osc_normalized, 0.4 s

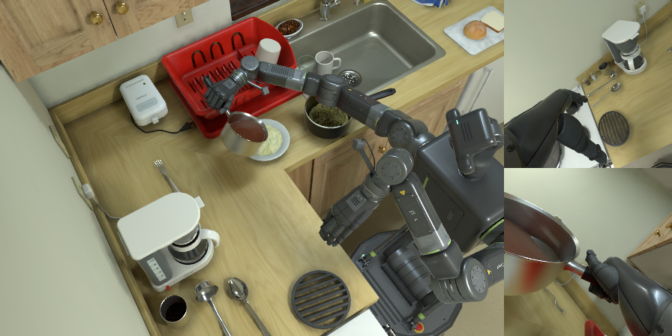R 500 -689 159, 79 13 -60, 52 38 76, 0, tips 54 99 78, 22 31 65, 5 35 68, -11 35 64, -28 39 63. L 435 -41 375, 0 0 -100, -100 0 0, 96, tips 15 12 123, 21 -106 124, 4 -106 125, -13 -107 122, -28 -104 102. Camera 840 324 1485, -22 -48 -85, -86 50 -6

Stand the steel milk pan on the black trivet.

[0.000, 0.000, 0.000, 0.000, 0.000, 0.000, 1.00, 0.000, 0.000, 0.000, 0.000, 0.000, 0.000, 0.000, 0.000, 0.000, 0.000, 0.000, 0.000, 0.000, 0.000, 0.000, 0.000, 0.000, 0.000, 0.000, 0.000, 0.000, -1.00, 0.000, 0.000, 0.000, 0.000, 0.000, 0.000, 0.000, 0.000, 0.000, 0.000, 0.000, 0.000, 0.000, 0.000, 0.000]
